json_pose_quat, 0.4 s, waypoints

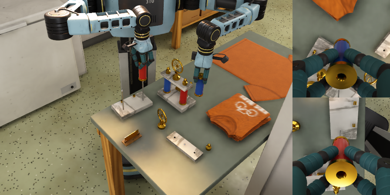R 289 -20 238, -1 1 -100, -89 -45 1, 7, tips 19 -11 130, 19 12 130, -19 12 130, -19 -12 130. L 406 209 220, 0 0 -100, 91 -42 0, 7, tips 19 12 130, 19 -12 130, -19 -12 130, -19 12 130. Base. Camera 1320 -154 985, -73 11 -67, 15 99 0
{"right": {"position": [0.289, -0.020, 0.238], "rotation": [0.000, 0.853, -0.523, -0.006], "gripper": 0.007, "thumb": [0.019, -0.011, 0.130], "index": [0.019, 0.012, 0.130], "middle": [-0.019, 0.012, 0.130], "ring": [-0.019, -0.012, 0.130]}, "left": {"position": [0.406, 0.209, 0.220], "rotation": [0.000, 0.843, 0.538, 0.000], "gripper": 0.007, "thumb": [0.019, 0.012, 0.130], "index": [0.019, -0.012, 0.130], "middle": [-0.019, -0.012, 0.130], "ring": [-0.019, 0.012, 0.130]}, "base": [0.000, 0.000, 0.000]}

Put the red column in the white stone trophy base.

{"right": {"position": [0.291, -0.019, 0.229], "gripper": 0.000, "thumb": [0.017, 0.001, 0.125], "index": [0.021, -0.009, 0.120], "middle": [-0.017, -0.010, 0.119], "ring": [-0.017, 0.010, 0.119]}, "left": {"gripper": 0.000, "thumb": [0.018, 0.001, 0.126], "index": [0.021, 0.009, 0.119], "middle": [-0.017, 0.009, 0.119], "ring": [-0.017, -0.010, 0.119]}}
